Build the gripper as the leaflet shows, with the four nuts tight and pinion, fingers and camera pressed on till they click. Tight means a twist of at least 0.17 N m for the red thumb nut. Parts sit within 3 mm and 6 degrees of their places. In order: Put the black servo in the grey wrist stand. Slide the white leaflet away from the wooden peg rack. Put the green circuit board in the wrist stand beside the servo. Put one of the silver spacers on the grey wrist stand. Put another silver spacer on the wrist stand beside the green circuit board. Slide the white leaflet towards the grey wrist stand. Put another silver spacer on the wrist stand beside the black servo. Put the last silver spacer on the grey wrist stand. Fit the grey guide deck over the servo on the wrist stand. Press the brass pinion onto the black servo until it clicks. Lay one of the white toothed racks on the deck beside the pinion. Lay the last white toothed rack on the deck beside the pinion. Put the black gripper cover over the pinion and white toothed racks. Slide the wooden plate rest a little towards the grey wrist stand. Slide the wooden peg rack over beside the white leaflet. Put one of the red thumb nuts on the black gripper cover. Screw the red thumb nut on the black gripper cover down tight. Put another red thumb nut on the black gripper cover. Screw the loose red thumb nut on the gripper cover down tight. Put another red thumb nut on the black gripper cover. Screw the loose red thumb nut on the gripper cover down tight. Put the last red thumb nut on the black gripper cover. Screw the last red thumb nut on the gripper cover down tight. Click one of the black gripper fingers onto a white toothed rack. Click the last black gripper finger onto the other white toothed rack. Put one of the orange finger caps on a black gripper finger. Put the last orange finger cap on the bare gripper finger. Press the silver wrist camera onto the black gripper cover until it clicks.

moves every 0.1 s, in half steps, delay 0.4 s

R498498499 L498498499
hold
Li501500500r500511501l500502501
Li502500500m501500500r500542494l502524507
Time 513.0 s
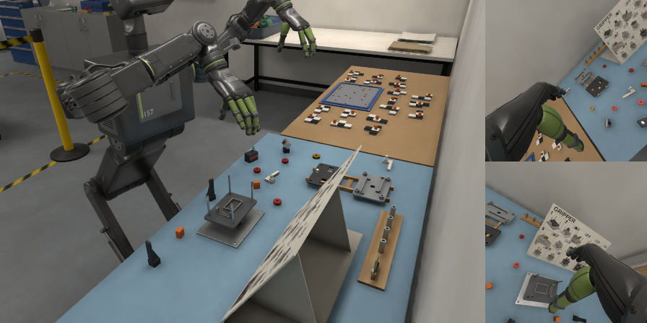C530 R491595458500600500574500433096t515488623i521606624m504606625r487607622l472604602e423563418 L537576563500600500425500566096t515512623i521394624m504394625r487393622l472396602e487570632

Lm502500500r502564467l506554496
Li502500500r503553448l507562468
Lr502525452l504540454
hold
Ll501500485
Lr500500498l501500497
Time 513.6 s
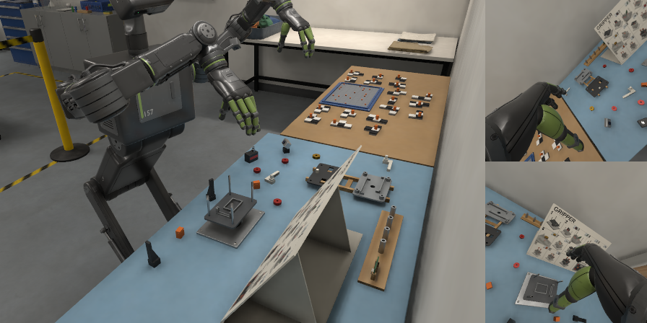C530 R491595458500600500574500433096t515488623i521606624m504606625r487607622l472604602e423563418 L537576563500600500425500566096t515512623i523395624m505394625r488448605l475435606e487570632

L499500496500502500500r500500499l501500498
L505510483500506500500
L518528462503514499500l500500498
L527546439504524499500l500500498
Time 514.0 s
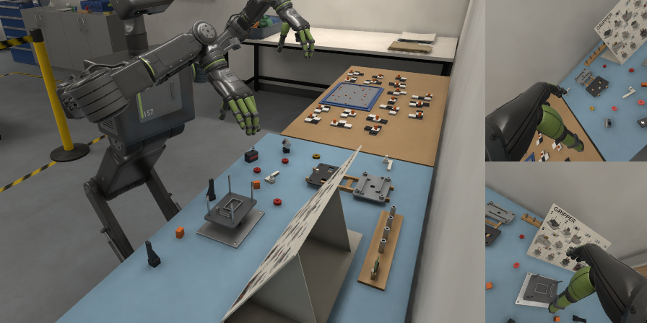C530 R491595458500600500574500433096t515488623i521606624m504606625r487607622l472604602e423563418 L537576563500600500425500566096t515512623i524395624m506394625r490460567l478461563e487570632

L532564420502530501500
L529576408500534500500
L519580407500534500500
L508576414498532499500
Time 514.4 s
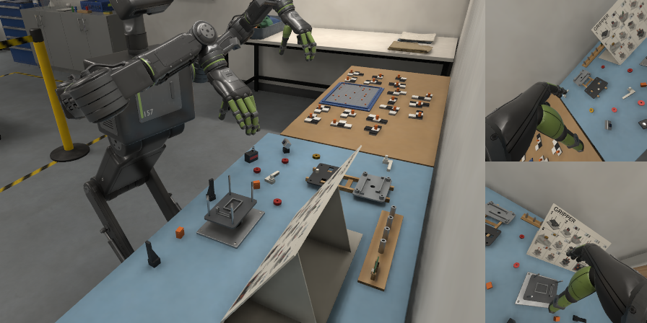C530 R491595458500600500574500433096t515488623i521606624m504606625r487607622l472604602e423563418 L540580557501600501430500572096t515512623i524395624m506394625r490460566l478461561e495572629

L499564429496526499500
L494542452496516499500
L493518477498508499500
L496504492
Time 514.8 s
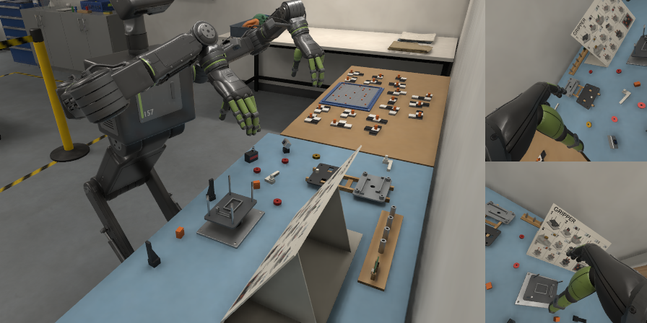C530 R491595458500600500574500433096t515488623i521606624m504606625r487607622l472604602e423563418 L546597538500600502451498587096t515512623i524395624m506394625r490460566l478461560e510584619

hold
hold
hold
hold
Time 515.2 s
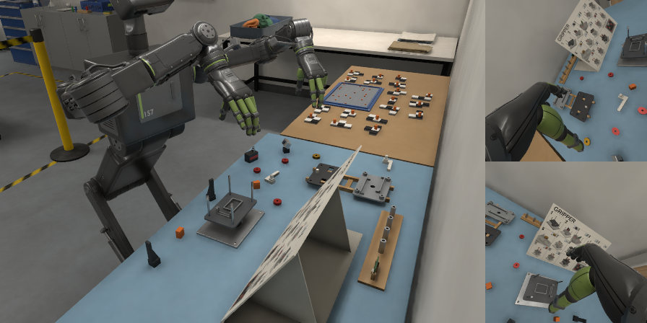C530 R491595458500600500574500433096t515488623i521606624m504606625r487607622l472604602e423563418 L546606529500600500461500592096t515512623i524395624m506394625r490460566l478461560e514588615

L496496501
L494494500
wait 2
L496496499
hold
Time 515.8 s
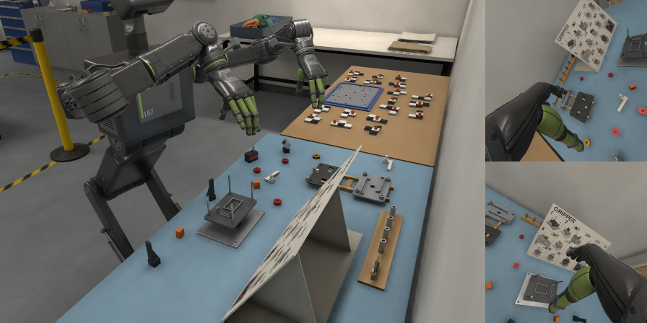C530 R491595458500600500574500433096t515488623i521606624m504606625r487607622l472604602e423563418 L546606529500600500460500592096t515512623i524395624m506394625r490460566l478461560e513588615

hold
hold
Ri501500500m501500500r500484501l500495502
Ri502500500r500456492l502471507
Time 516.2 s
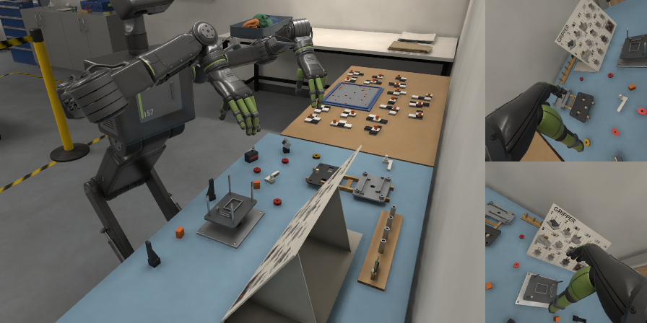C530 R491595458500600500574500433096t515488623i521606624m504606625r487607622l472604602e423563418 L545605529500600500460500592096t515512623i524395624m506394625r490460566l478461560e514588615

Rm502500500r502437465l506442492
Rr503451448l507440464
Ri501500500r503476456l505465455
Rr501496478l501492466
Rl500501488
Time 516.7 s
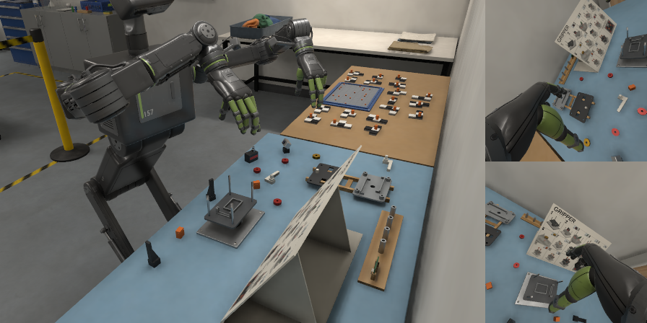C530 R491595458500600500574500433096t515488623i523605624m505606625r488563613l473575609e423563418 L545605529500600500460500592096t515512623i524395624m506394625r490460566l478461560e514588615

Rr500501496l501500495
R496500501l501500497
R494502505504500499500r500500498l500500498
R493504508508500500500r500500499l500500498e496498499
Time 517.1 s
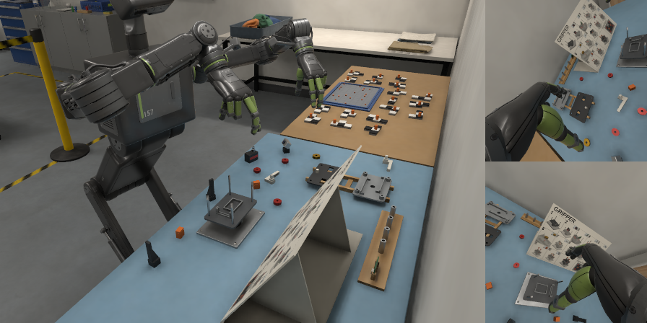C530 R491595458500600500574500433096t515488623i524605624m506606625r490540569l478539563e423563418 L545605529500600500460500592096t515512623i524395624m506394625r490460566l478461560e514588615

R491508514514502502500l500500499e492492498
R490512520520504502500e492494498
R486514525525504501500e487494494
R482516532530506503500e483494493
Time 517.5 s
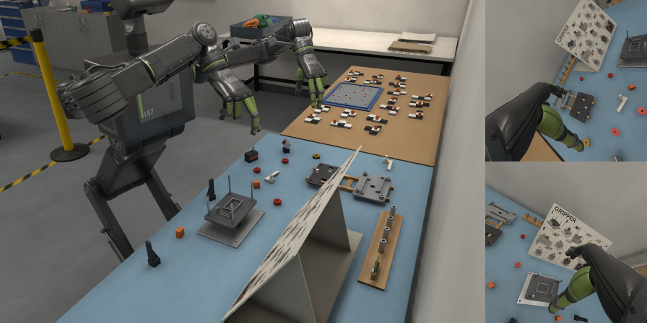C530 R491596459500600503574502433096t515488623i524605624m506606625r490540567l479539560e423563417 L545605529500600500460500592096t515512623i524395624m506394625r490460566l478461560e514588615

R478514537538510506500e482492492
R476512543544514507500e480492491
R474508549548518509500e476490490
R471504552553522510500e472492489
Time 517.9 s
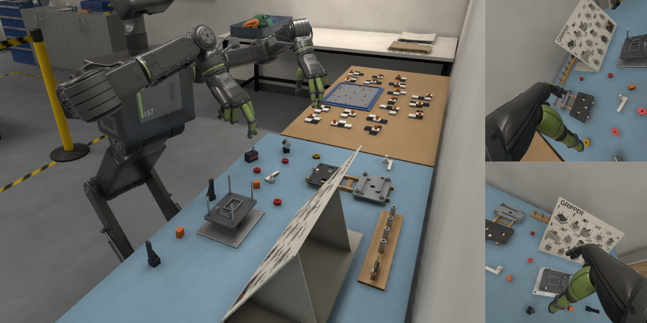C530 R488599466498598522572516432096t515488623i524605624m506606625r490540566l479539560e420562416 L545605529500600500460500592096t515512623i524395624m506394625r490460566l478461560e514588615

R471496554559526512500e468492488
R472486556564532516500e468490490
R474474555569540522500e466490489
R481462548574546525500e465492491
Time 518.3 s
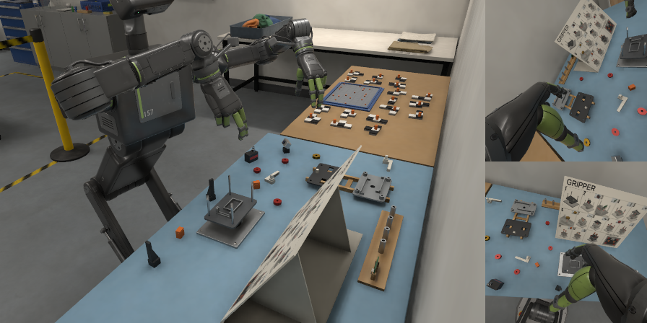C530 R483601478497583555560545435096t515488623i524605624m506606625r490540566l479539560e415560414 L545605529500600500460500592096t515512623i524395624m506394625r490460566l478461560e514588615

R489452541577552528500e459492489
R497444530580556533500e459494489
R508436515581560536500e456496488
R518432497584566541500e457498491
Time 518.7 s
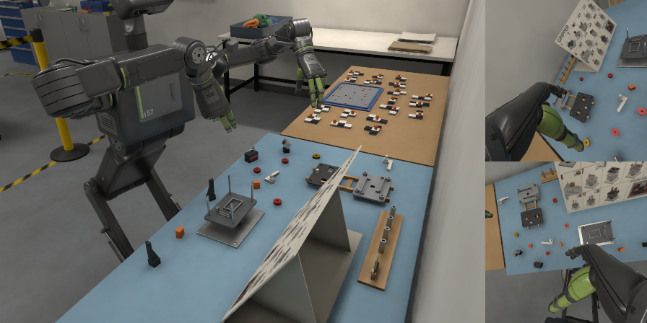C530 R479595491509546589533582454096t515488623i524605624m506606625r490540566l479539560e407557411 L545605529500600500460500592096t515512623i524395624m506394625r490460566l478461560e514588615

R528432477587570544500e454498492
R533438456588570547500e454498494
R536450434590572547500e452500493
R535462415590574547500e452502493
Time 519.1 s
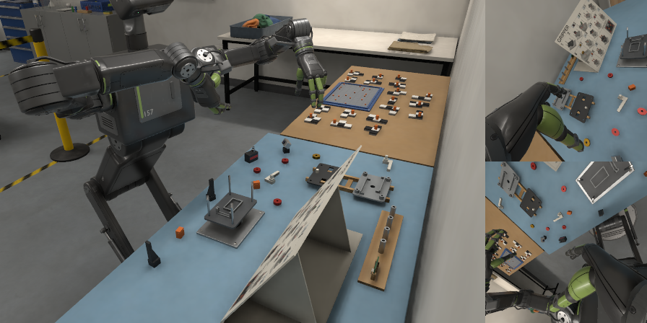C530 R482580495547496588496600506096t515488623i524605624m506606625r490540566l479539560e397556409 L545605529500600500460500592096t515512623i524395624m506394625r490460566l478461560e514588615

R529478400591572550500e453504496
R523496388591572550500
R512516382590572547500
R497532382589572545500
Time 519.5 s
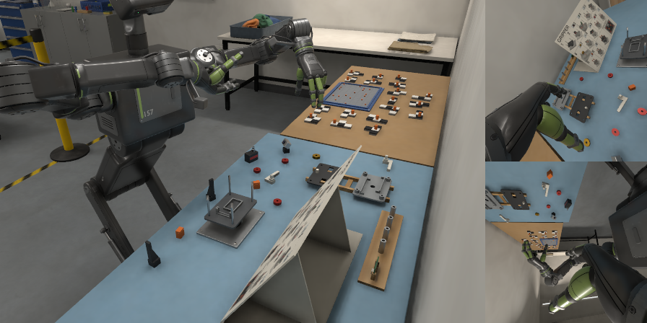C530 R492568479590477537487567573096t515488623i524605624m506606625r490540566l479539560e387555408 L545605529500600500460500592096t515512623i524395624m506394625r490460566l478461560e514588615

R482550385587572544500e456510499
R466562395585570543500
R454572408581568542500
R445574422573566540500
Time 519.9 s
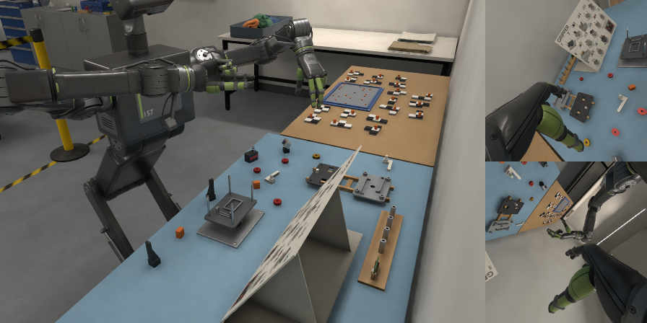C530 R496572451597509477522505597096t515488623i524605624m506606625r490540566l479539560e377556407 L545605529500600500460500592096t515512623i524395624m506394625r490460566l478461560e514588615

R438576437568562536500
R433576454564558535500e469504505
R429572467559554533500
R429562480551550531500
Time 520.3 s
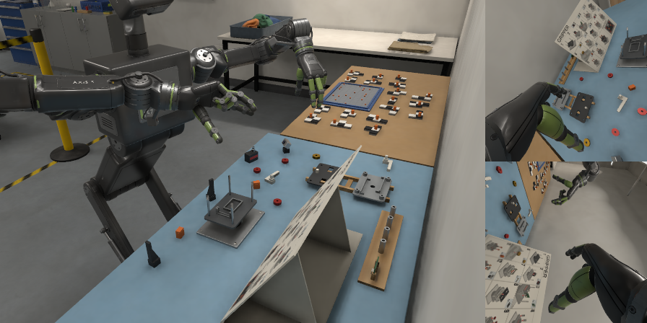C530 R487590429566560455571468562096t515488623i524605624m506606625r490540566l479539560e368559407 L545605529500600500460500592096t515512623i524395624m506394625r490460566l478461560e514588615

R434556490545546529500
R438548497540540527500e484500505
R444542503534534525500
R452532506527528521500
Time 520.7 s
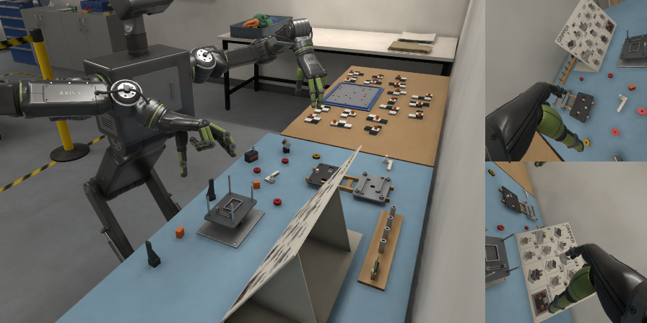C530 R470607422531590470595472512096t515488623i524605624m506606625r490540566l479539560e361561408 L545605529500600500460500592096t515512623i524395624m506394625r490460566l478461560e514588615

R460524506522522517500
R469518505517516512500
R480512504510512507500
R489504503505506506500
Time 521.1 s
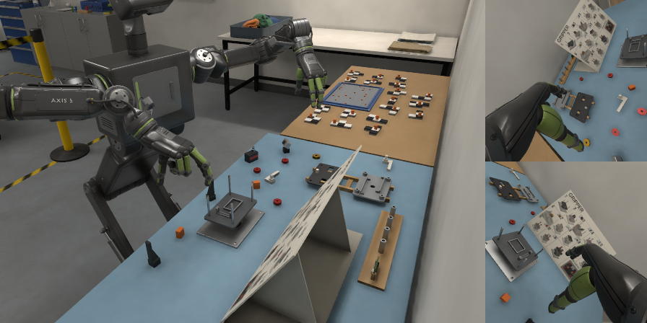C530 R457617423507599491598491481096t515488623i524605624m506606625r490540566l479539560e357562409 L545605529500600500460500592096t515512623i524395624m506394625r490460566l478461560e514588615

hold
R500498500500500500500
hold
hold
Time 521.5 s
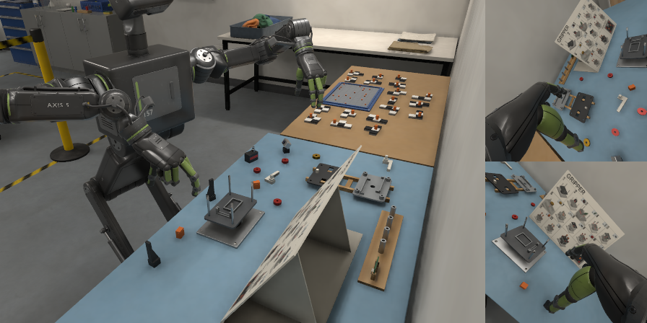C530 R452621424500600500596500471096t515488623i524605624m506606625r490540566l479539560e356564409 L545605529500600500460500592096t515512623i524395624m506394625r490460566l478461560e514588615

hold
hold
R497498501
R496496501
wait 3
B496499507
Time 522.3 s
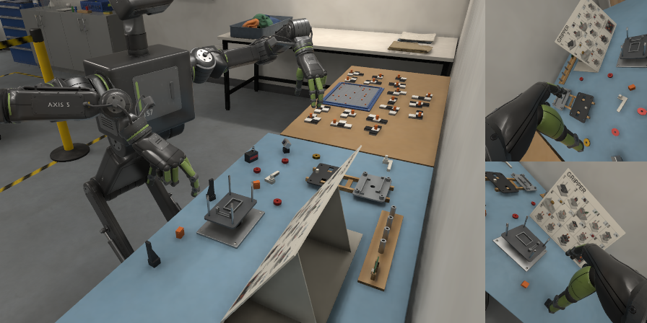C530 R452620424500600500596500471096t515488623i524605624m506606625r490540566l479539560e356563409 L545605529500600500460500592096t515512623i524395624m506394625r490460566l478461560e514588615

B488496522
B478492539
B471489552
R491496503 B468488557
B469488555
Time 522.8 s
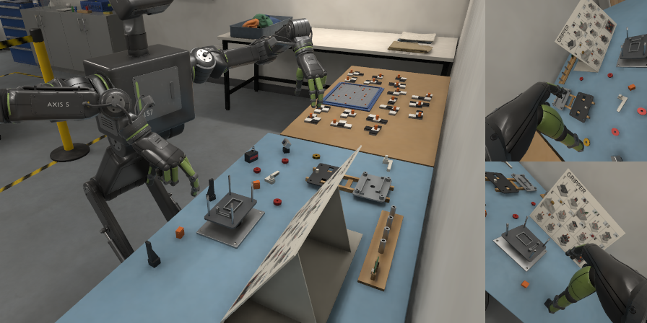C530 R453621425500600500596500473096t515488623i524605624m506606625r490540566l479539560e357564408 L545606531500600501459499591096t515512623i524395624m506394625r490460566l478461560e509588619

B475490545
B484494529
hold
hold
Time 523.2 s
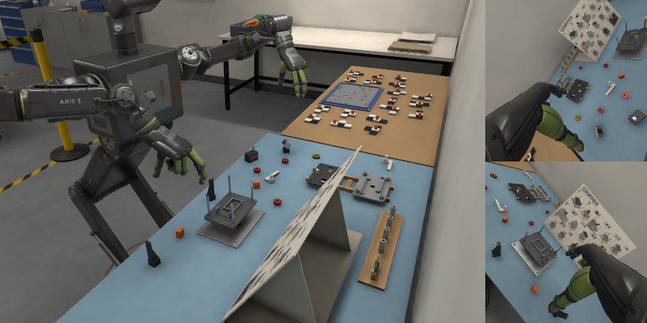C530 R455620438500600500599500488096t515488623i524605624m506606625r490540566l479539560e364564406 L528605557500600500445500584096t515512623i524395624m506394625r490460566l478461560e479588639

hold
hold
hold
hold
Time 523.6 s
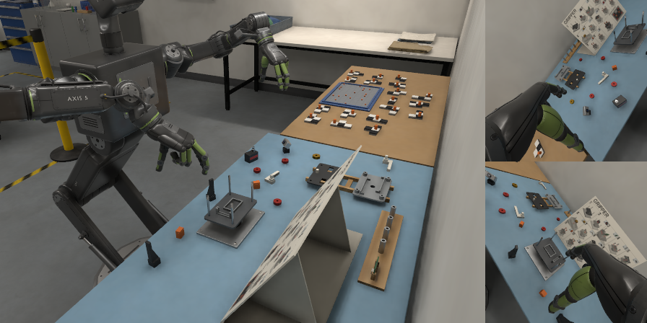C530 R456620443500600500600500495096t515488623i524605624m506606625r490540566l479539560e367563405 L520605567500600500439500579096t515512623i524395624m506394625r490460566l478461560e470588643

hold
hold
hold
R504496487t500508501i500489501m500492500e499510497 L489494488t500492501i500511501m500508500
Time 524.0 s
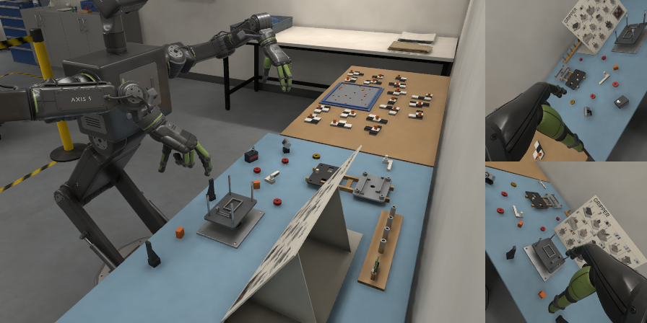C530 R456620443500600500600500495096t515488623i524605624m506606625r490540566l479539560e366563405 L521605567500600500439500580096t515512623i524395624m506394625r490460566l478461560e470588643

R508492469500498500500t500512501i500485501m500488500e494524494 L476492476t500488501i500515501m500512500
R512500449500496500500t500513501i500486500m500488500e489524494 L466500460500498500500t500488501i500514500m500512500
R516512436500492500500t500512500i500489500m500488500e490516497 L457514449t500488500i500511500m500512500
R519534433500490500500t500513500i500488500m500488500 L452538445500496500500t500487500i500512500m500512500
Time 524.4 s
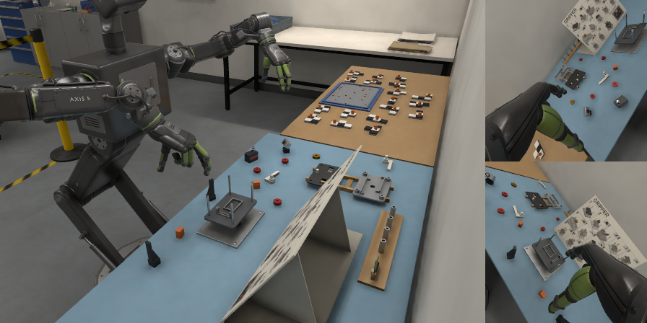C530 R456620443500600500600500495096t515488623i524605624m506606625r490540566l479539560e366564405 L521605567500600500439500579096t515512623i524395624m506394625r490460566l478461560e470588643

R521556433501490498500t500513500i500487500m500488500 L454558448500494500500t500487500i500513500m500512500
R517572440501488498500t500513500i500488500m500488500e507538492 L459574456500496500500t500488500i500510500m500512500
R514580450500488500500t500511500i500489500m500488500e513538492 L466582462498496499500t500491500i500505500m500506500
R510580461498490499500t500510500i500495500m500488500e514526494 L470588468498496499500t500497500i500502500m500505500
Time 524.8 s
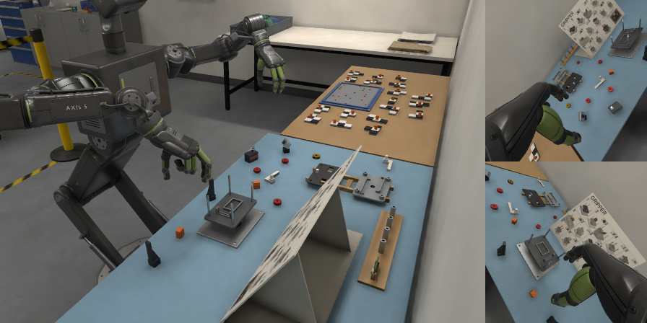C530 R460622431500600500600500500070t515503624i524587625m506591625r490540566l479539560e365569404 L514607558500600500438500579071t515497624i524413625m506409625r490460566l478461560e475592640

R508572469499490497500t500507500i500496500m500495500 L474588471498496499500t500498500i500501500m500504500
R505558478501492498500t500502500i500498500m500496500 L477582478498496499500t500498500i500503500m500503500r500500499l501500499
R503548484500494500500t500499500i500499500m500499500 L481574481500496500500t501489498i499507499m500506498r500500497l501500498
R504536489t500505499i500496499m500495499r500500499l500500499 L485560487t500497500i500502500m500502500r500500499l500500499
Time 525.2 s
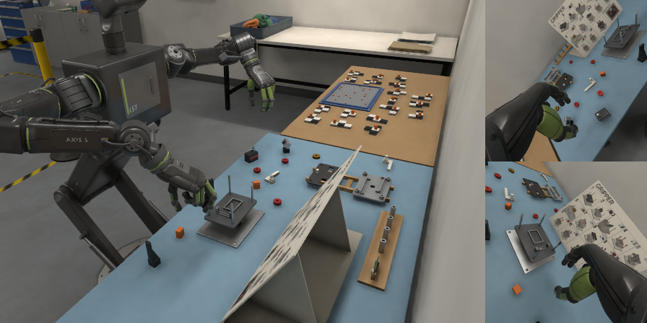C530 R464639419499600500600501508040t515518624i524572625m506576625r490540566l479539560e368576402 L505624548500600500435500576045t515483624i524424625m506422625r490460566l478461560e475597638

R502528492t500501500i500499500m500499500r499500500l500499500 L488548490501498498500t500501500i500498500m501500500r500500501
R499518496501498498500t500507499i500496500m500497499r500500499l500500499 L490536493l500500501
R499510497t500499500i500502500m500501500r500500501l500500501 L492526493m500498500
R499506497 L495518496
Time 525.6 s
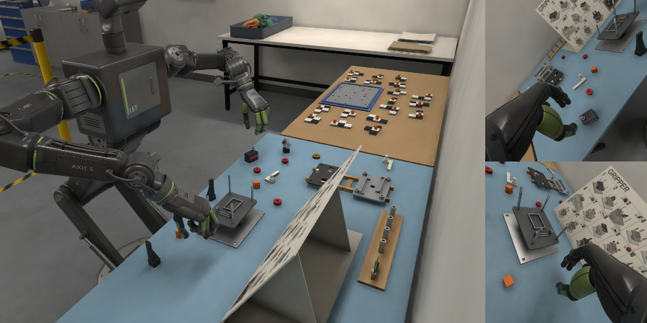C530 R465651414500600500599500514033t515522624i524570625m506570625r490540566l479539560e371579402 L501642543500600500433500575034t516478624i523429625m506427624r490460565l479461559e476605636

R501504498i500502500 L496512499
R500502500 L497508501
L497506501
R497498501
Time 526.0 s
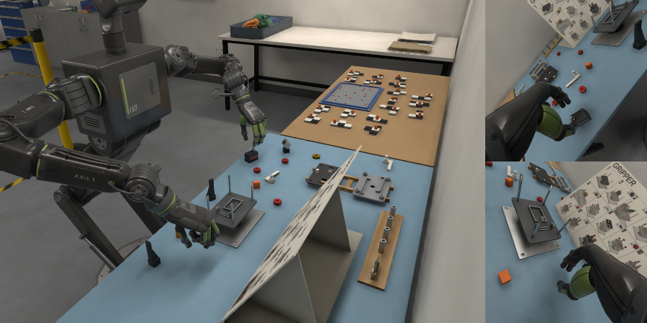C530 R466655413501600500599499515027t515526624i524568625m506568625r490540566l479539559e372581402 L500650541501600500433500574040t515481624i524426625m506425625r490460566l478461560e476609635

hold
hold
hold
hold
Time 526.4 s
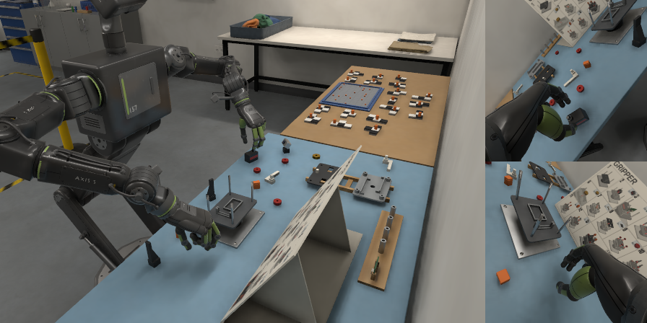C530 R466656413501600500599499515030t515524624i524569625m506569625r490540567l479539560e372581402 L499652541501600500433500574041t515481624i524426625m506425625r490460566l478461560e475609635

hold
hold
L499500502
hold
L499498502
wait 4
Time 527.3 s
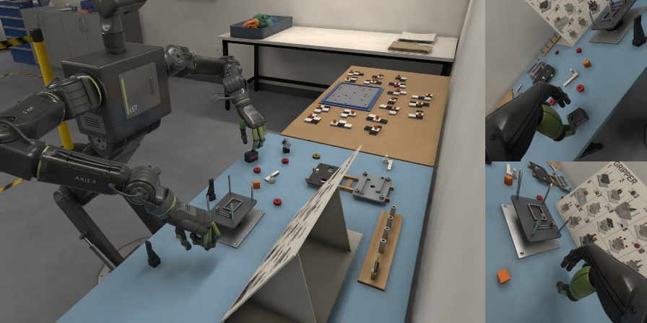C530 R466656412501600500599499515030t515524624i524569625m506569625r490540567l479539560e372581402 L500652541501600500433500574041t515481624i524426625m506425625r490460566l478461560e475609635

hold
L499512502
L499524502
L500534500
L500538500498500499500
L500534500
L499528502
L499516502
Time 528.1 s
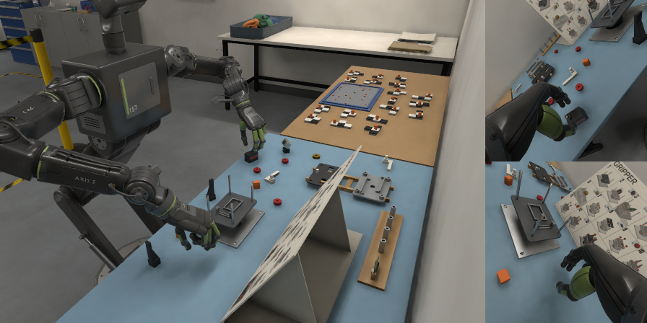C530 R466656412501600500599499515030t515524624i524569625m506569625r490540567l479539560e372581402 L500656541501600500433500574041t515481624i524426625m506425625r490460566l478461560e474611635

hold
hold
Lt500495500i500505500m500504500
hold
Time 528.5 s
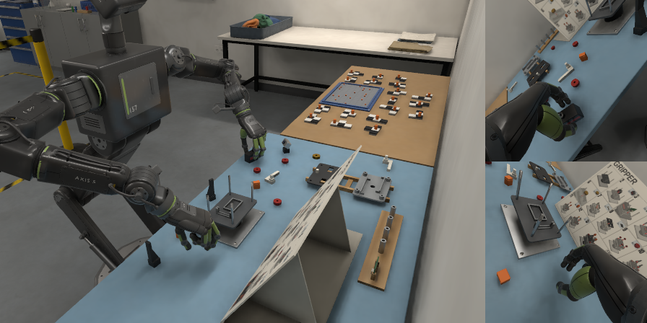C530 R466656413500600500599499515030t515524624i524569625m506569625r490540567l479539560e372581402 L500663541501600500433501574041t515481624i524426625m506425625r490460566l478461560e473613635

Lt500495500m500504500
Lt500496500i500505500m500504500
Lt500497500i500505500m500504500
Lt500497500i500505500m500504500
